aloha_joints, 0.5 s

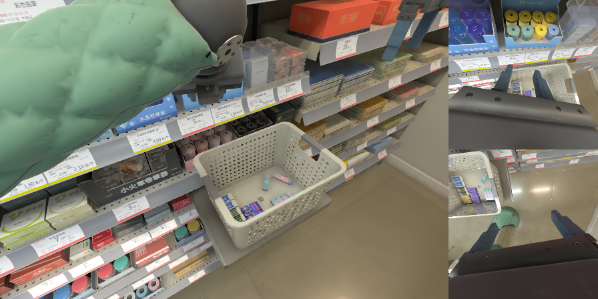R joints -5 119 27 110 -56 97 -150, 580 -487 1375, 0 0 -100, 0 -100 0, 110. L joints 108 29 -80 111 75 -77 59, 742 -78 1342, 61 -31 -73, -46 -89 0, 43. Torso joints 681. Camera 417 97 1533, 61 -39 -69, -58 -81 -5
[1.891, 0.512, -1.402, 1.946, 1.308, -1.351, 1.031, 0.39, -0.089, 2.082, 0.464, 1.917, -0.970, 1.690, -2.612, 1.00, 0.681]

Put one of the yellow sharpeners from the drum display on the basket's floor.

[1.786, 0.435, -1.387, 1.790, 1.140, -1.037, 0.821, 0.39, -0.075, 2.071, 0.457, 1.917, -0.977, 1.704, -2.617, 1.00, 0.680]
